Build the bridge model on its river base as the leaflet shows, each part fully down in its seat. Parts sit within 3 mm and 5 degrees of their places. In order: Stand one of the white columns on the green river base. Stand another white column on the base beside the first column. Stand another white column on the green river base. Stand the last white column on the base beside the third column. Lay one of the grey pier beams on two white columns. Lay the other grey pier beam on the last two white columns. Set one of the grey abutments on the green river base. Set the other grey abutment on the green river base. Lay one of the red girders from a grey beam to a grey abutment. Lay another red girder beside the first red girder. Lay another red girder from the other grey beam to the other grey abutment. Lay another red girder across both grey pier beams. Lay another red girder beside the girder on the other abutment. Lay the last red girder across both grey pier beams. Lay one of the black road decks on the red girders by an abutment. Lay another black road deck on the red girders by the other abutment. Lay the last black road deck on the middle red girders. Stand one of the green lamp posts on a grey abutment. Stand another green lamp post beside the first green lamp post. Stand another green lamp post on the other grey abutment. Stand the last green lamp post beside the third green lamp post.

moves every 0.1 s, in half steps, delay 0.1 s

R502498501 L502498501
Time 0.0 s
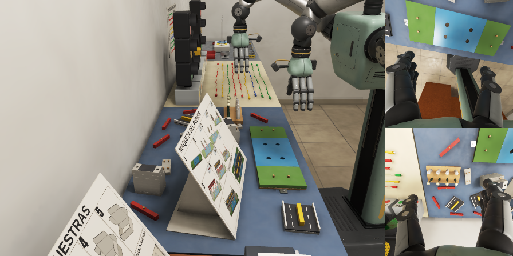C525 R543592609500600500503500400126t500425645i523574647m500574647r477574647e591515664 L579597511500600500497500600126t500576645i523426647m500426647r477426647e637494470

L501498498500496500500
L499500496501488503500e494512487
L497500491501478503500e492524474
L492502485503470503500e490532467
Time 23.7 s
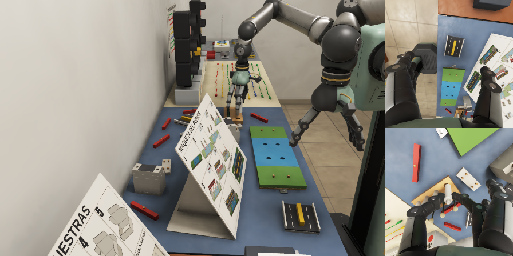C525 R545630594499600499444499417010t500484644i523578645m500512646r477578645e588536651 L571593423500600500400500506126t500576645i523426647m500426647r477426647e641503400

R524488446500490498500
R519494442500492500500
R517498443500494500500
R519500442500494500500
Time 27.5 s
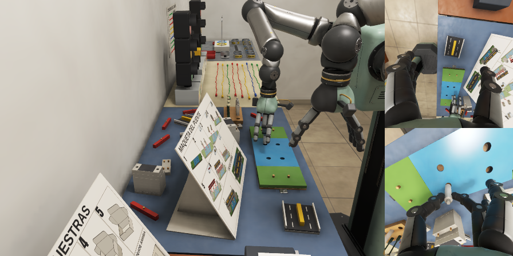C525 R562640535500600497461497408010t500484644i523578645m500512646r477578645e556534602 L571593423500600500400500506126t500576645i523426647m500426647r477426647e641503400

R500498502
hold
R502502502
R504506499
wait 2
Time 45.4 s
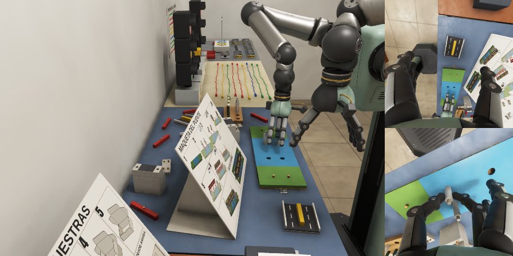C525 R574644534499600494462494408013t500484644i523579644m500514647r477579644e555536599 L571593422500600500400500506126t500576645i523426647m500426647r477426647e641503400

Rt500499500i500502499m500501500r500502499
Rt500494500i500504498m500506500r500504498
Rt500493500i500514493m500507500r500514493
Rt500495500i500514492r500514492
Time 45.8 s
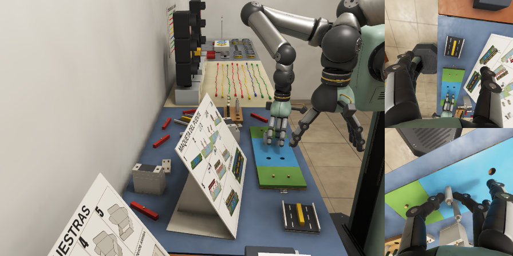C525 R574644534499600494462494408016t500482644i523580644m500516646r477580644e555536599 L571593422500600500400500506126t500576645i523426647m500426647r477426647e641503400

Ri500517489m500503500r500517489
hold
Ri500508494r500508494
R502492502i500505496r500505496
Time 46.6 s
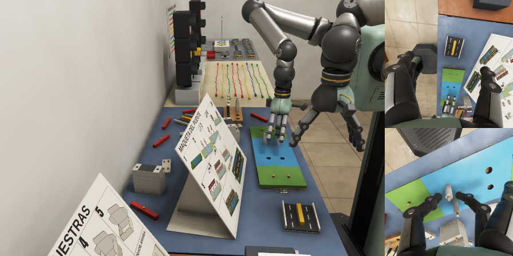C525 R575640534499600494462494408026t500477644i523602630m500521646r477602630e556532600 L571593422500600500400500506126t500576645i523426647m500426647r477426647e641503400

R500460514504494499500
R498468529508488499500
R495468543508484499500
R489474556506482499500e526478547
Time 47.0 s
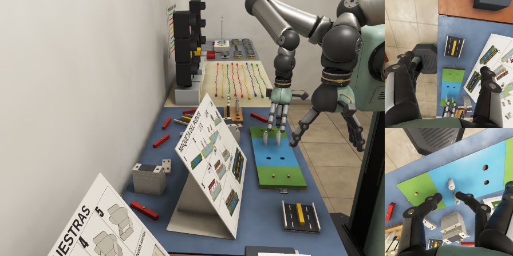C525 R574630538500600497468497405026t500477644i523602629m500521646r477602629e561524606 L571593422500600500400500506126t500576645i523426647m500426647r477426647e641503400

R482486566504480499500e528488562
R479496570502480500500e529502568
R479500570500480500500e530510572
R479500570500482500500e533510570
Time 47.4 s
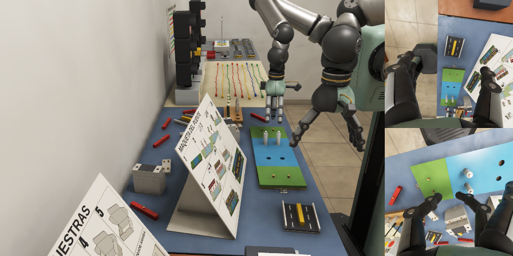C525 R570627551500600499480499402026t500477644i523603629m500521646r477603629e566523617 L571593423500600500400500506126t500576645i523426647m500426647r477426647e641503400

R479498570500482500500
R477496571500482500500
R477498572502482502500
R479498572502480502500
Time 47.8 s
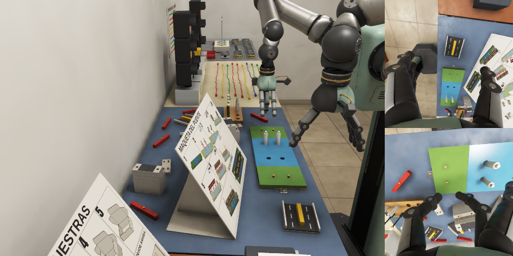C525 R565627566501600499495499400026t500477644i523603629m500521646r477603629e575526634 L571593423500600500400500506126t500576645i523426647m500426647r477426647e641503400

R479498570500480500500
R479500570500480500500e546514547
R477500572502482502500e543512542
R479498572502482502500e543516540
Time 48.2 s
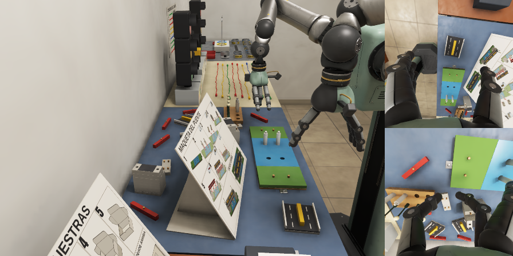C525 R560627582501600499510499400026t500477644i523603629m500521646r477603629e585530646 L571593423500600500400500506126t500576645i523426647m500426647r477426647e641503400

R479498570500480500500e540518534
R479498570500480500500
R479498570502482500500
R477498571502482502500
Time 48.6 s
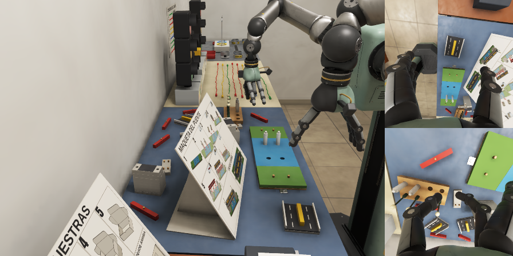C525 R554627598501600499524499403026t500477644i523603629m500521646r477603629e595534655 L571593423500600500400500506126t500576645i523426647m500426647r477426647e641503400

R477498571502480502500
R480502566500482500500
R479512562500486500500
R480528552502492502500e507510505
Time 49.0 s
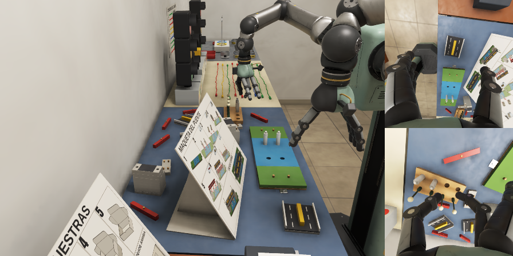C525 R549627613501600499538499407026t500477644i523603629m500521646r477603629e602539660 L571593423500600500400500506126t500576645i523426647m500426647r477426647e641503400

R484544537502496502500
R489550522
R498552511
R500542502
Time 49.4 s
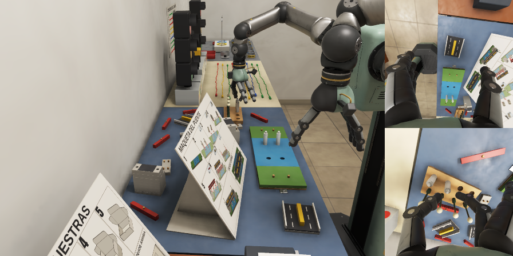C525 R545638622501600500542499409026t500477644i523603629m500521646r477603629e601543661 L571593423500600500400500506126t500576645i523426647m500426647r477426647e641503400

R502530498
R502516498
hold
hold
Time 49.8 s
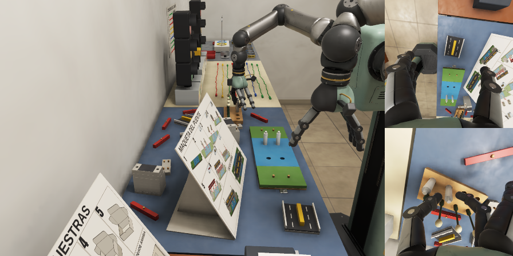C525 R544643622500600500542500409026t500477644i523603629m500521646r477603629e600545661 L571593423500600500400500506126t500576645i523426647m500426647r477426647e641503400

hold
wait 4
R502498498
hold
hold
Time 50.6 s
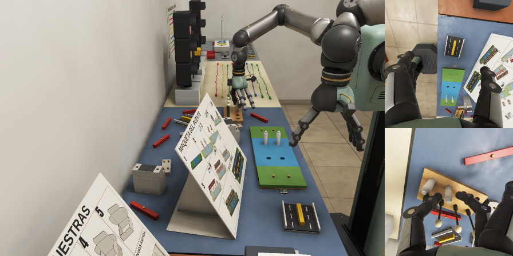C525 R545643622500600500542500409026t500477644i523603629m500521646r477603629e600545661 L571593423500600500400500506126t500576645i523426647m500426647r477426647e641503400

hold
Rt500502500m500497500
Rt500504500m500496500
Rm500496500
Rm500496500
Rt500504500m500496500
Rm500496500
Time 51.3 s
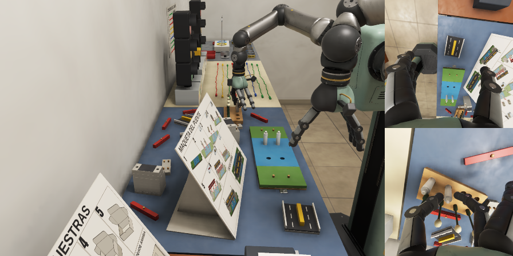C525 R545643622500600500542500409019t500481644i523603629m500517646r477603629e600545661 L571593423500600500400500506126t500576645i523426647m500426647r477426647e641503400

Rt500504500m500496500
Rm500495500
Rt500501500m500496499
Rt500505498i500496503m500489496r500496503
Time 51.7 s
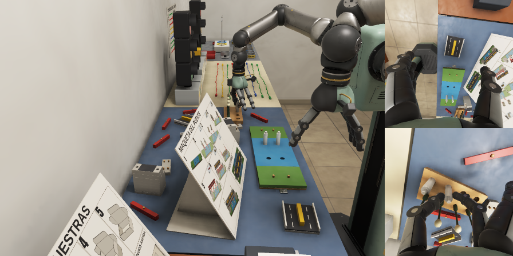C525 R545643622500600500542500409013t500483645i523603629m500514647r477603629e600545661 L571593423500600500400500506126t500576645i523426647m500426647r477426647e641503400

R502500500t500510496i500494505m500483492r500494505
Rt500512495i500494505m500482491r500494505
Rt500513495i500494505m500482492r500494505
R502494500i500494505r500494505
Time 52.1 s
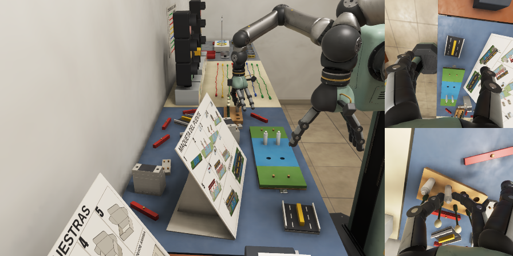C525 R545644622500600500542500409010t500484644i523597633m500512646r477597633e600545661 L571593423500600500400500506126t500576645i523426647m500426647r477426647e641503400

R502488500i500493505r500493505
R502480500i500493504r500493504
R502474500i500493504r500493504
R502468500i500493504r500493504
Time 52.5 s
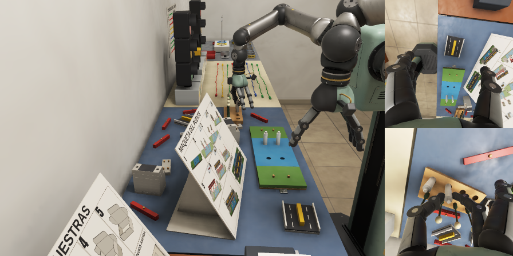C525 R545641622500600500542500409010t500484644i523589639m500512646r477589639e601544661 L571593423500600500400500506126t500576645i523426647m500426647r477426647e641503400

R504462497i500493504r500493504
R506456487i500493504r500493504
R514448471i500493503r500493503
R519446456
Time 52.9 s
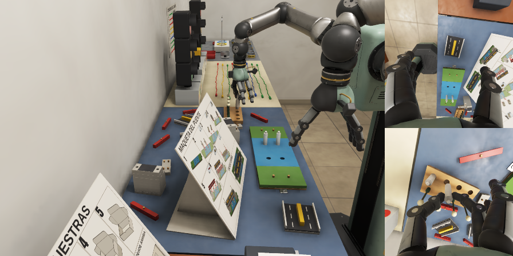C525 R546630619500600500542500409010t500484644i523581644m500512646r477581644e602541661 L571593423500600500400500506126t500576645i523426647m500426647r477426647e641503400

R522450446
R520462436
R517476428500502498500
R512488425e458468466
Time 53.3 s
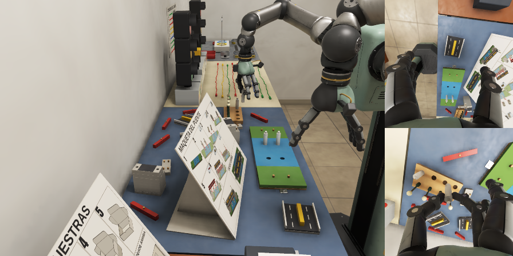C525 R550623607500600500542500409010t500484644i523578645m500512646r477578645e600537659 L571593423500600500400500506126t500576645i523426647m500426647r477426647e641503400

R510496421e453468461
R510498421500502500500e451472459
R509498420498504500500e448476456
R509500420e450480451
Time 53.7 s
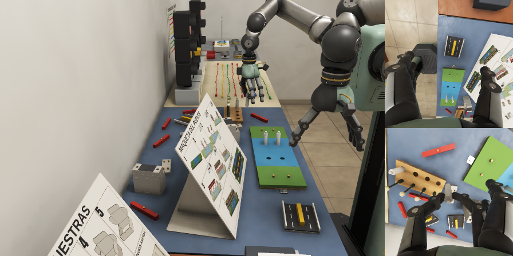C525 R552622590500600500540500408010t500484644i523578645m500512646r477578645e590531650 L571593423500600500400500506126t500576645i523426647m500426647r477426647e641503400

R510500421498502500500e449482447
R510500421e450484443
R507498420498502500500e452484439
R510498421e455488436
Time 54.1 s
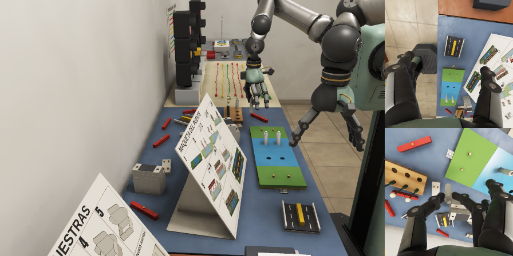C525 R554622570500600500538500408010t500484644i523578645m500512646r477578645e576525635 L571593423500600500400500506126t500576645i523426647m500426647r477426647e641503400

R510498421500502500500e457488434
R510498421e459490432
R510498421498502500500e463492431
R510500423
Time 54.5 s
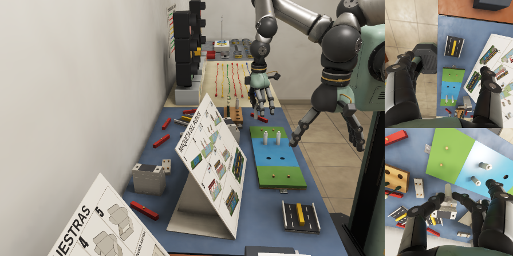C525 R555622554500600500537500407010t500484644i523578645m500512646r477578645e569523623 L571593423500600500400500506126t500576645i523426647m500426647r477426647e641503400

R510500423498502500500
R508500422500504500500
R508498422
R510498423498502500500e482498426
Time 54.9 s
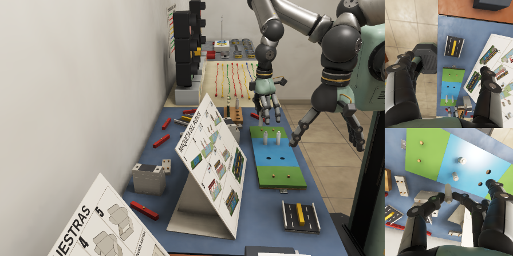C525 R557622537501600501535500406010t500484644i523578645m500512646r477578645e562522606 L571593423500600500400500506126t500576645i523426647m500426647r477426647e641503400

R510498423e488498427
R508504426e488504425
R507516428500502500500e488514425
R504528437e487522431
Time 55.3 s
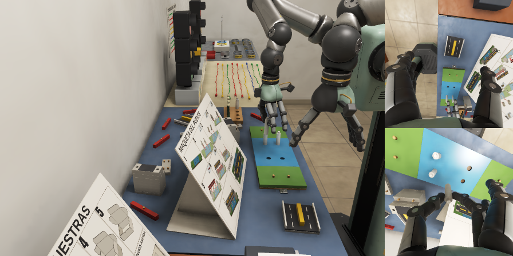C525 R559623519501600500534500406010t500485644i523578645m500512646r477578645e559522589 L571593422500600500400500506126t500576645i523426647m500426647r477426647e641503400

R503542445e486532439
R502550459e488534451
R504552477e489534467
R502542489
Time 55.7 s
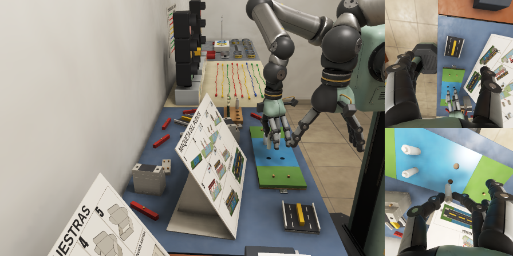C525 R559633508501600500533500406010t500485644i523578645m500512646r477578645e556528575 L571593422500600500400500506126t500576645i523426647m500426647r477426647e641503400

R502530498
R502518502
R500506502
hold
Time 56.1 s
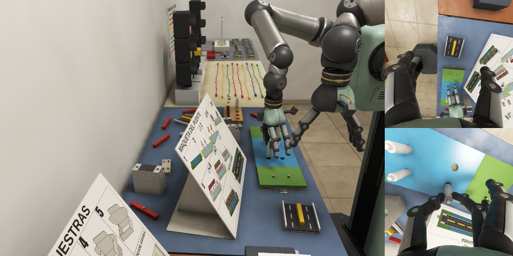C525 R559639507501600500533500406010t500485644i523578645m500512646r477578645e555533572 L571593422500600500400500506126t500576645i523426647m500426647r477426647e641503400

R502498502
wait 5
R501498504
hold
hold
hold
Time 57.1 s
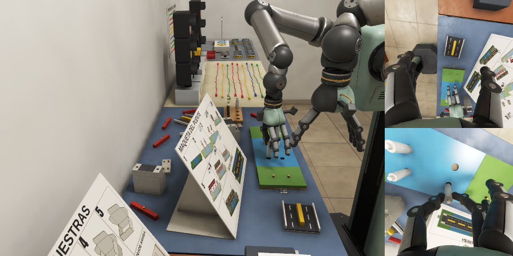C525 R559639507501600500533500406010t500485644i523578645m500512646r477578645e555533573 L571593422500600500400500506126t500576645i523426647m500426647r477426647e641503400

R503502504496500501500
R503504504494500499500
R503506504496500499500
R501506504
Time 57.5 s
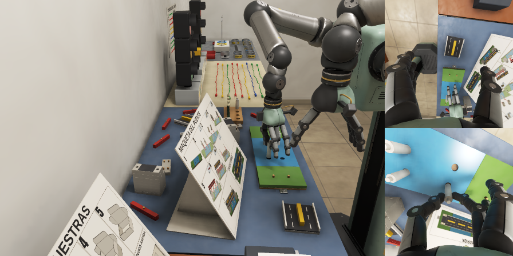C525 R559640508501600497533497406010t500485644i523578645m500512646r477578645e554534575 L571593422500600500400500506126t500576645i523426647m500426647r477426647e641503400

R500504502
R502504500
R502506502
R502506502
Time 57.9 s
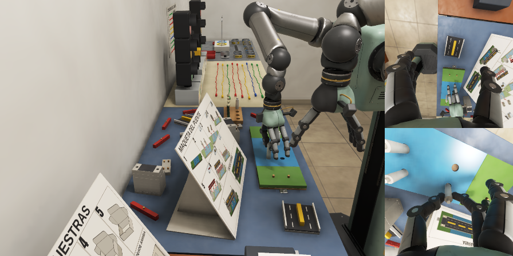C525 R559642508501600497533497406010t500485644i523578645m500512646r477578645e554535575 L571593422500600500400500506126t500576645i523426647m500426647r477426647e641503400

R502504502
R502504502
R500506502
R500506502
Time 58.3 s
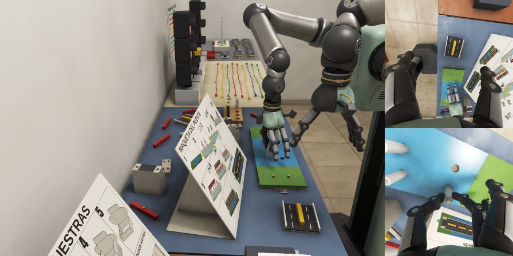C525 R559643508501600497533497406010t500485644i523578645m500512646r477578645e554536575 L571593422500600500400500506126t500576645i523426647m500426647r477426647e641503400

R502506502
R502504502
R502502502
hold
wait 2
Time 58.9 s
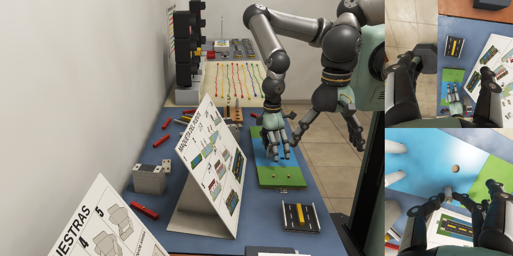C525 R559644508501600497533497406010t500485644i523578645m500512646r477578645e553537574 L571593422500600500400500506126t500576645i523426647m500426647r477426647e641503400

hold
Rt500506498m500491496
Rt500499500m500499500
Rm500501500
Rt500499500
Rt500499500m500501500
Rt500499500i500502499m500501500r500502499
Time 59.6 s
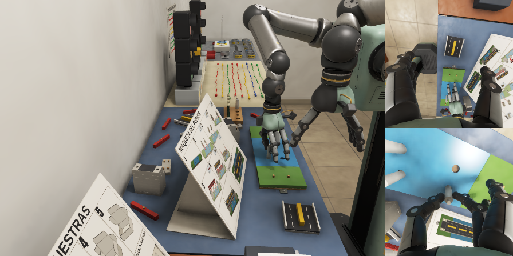C525 R559644508501600497533497406014t500483644i523578645m500514647r477578645e553537574 L571593422500600500400500506126t500576645i523426647m500426647r477426647e641503400

Rt500494500i500505498m500506500r500505498
Ri500514493m500506500r500514493
Ri500515492r500515492
Rt500498500i500513492m500503500r500513492
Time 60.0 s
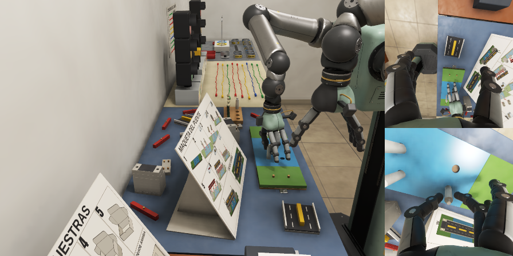C525 R559644508501600497533497406023t500479644i523586641m500519647r477586641e553537574 L571593422500600500400500506126t500576645i523426647m500426647r477426647e641503400

Ri500512491r500512491
Ri500510493r500510493
R500492502
R501478504i500504497r500504497
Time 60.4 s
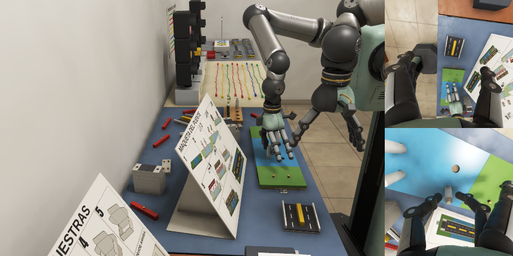C525 R559644508501600497533497406026t500477644i523601631m500521647r477601631e553537574 L571593422500600500400500506126t500576645i523426647m500426647r477426647e641503400

R503462504
R502448502
R501450508e512464510
R503458516502500500500
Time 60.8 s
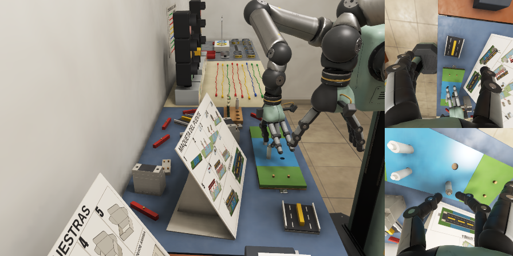C525 R559635508501600497533497406026t500477644i523602629m500521647r477602629e555533576 L571593422500600500400500506126t500576645i523426647m500426647r477426647e641503400

R501468532504500501500
R498472551
R497478567
R496488578502502500500
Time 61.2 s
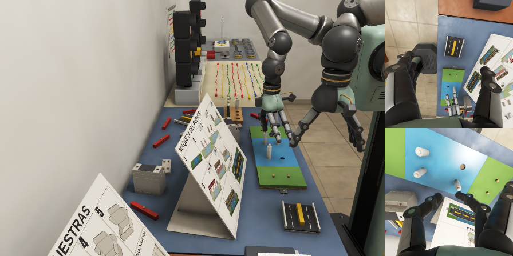C525 R559628516500600499533499406026t500477644i523603629m500521647r477603629e557527583 L571593422500600500400500506126t500576645i523426647m500426647r477426647e641503400

R496496580
R496498580e513494571
R494498580e518494574
R494498580e522498573
